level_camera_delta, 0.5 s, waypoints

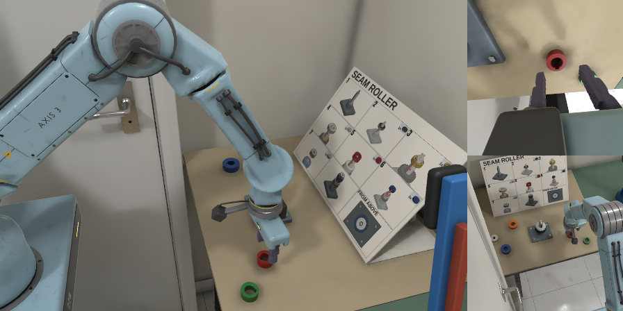R 62 613 532, 0 100 0, 33 0 -94, 49. Base. Camera 668, 0 60 80, 100 0 0

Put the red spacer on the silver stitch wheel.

R499539497500500500500 B500500500
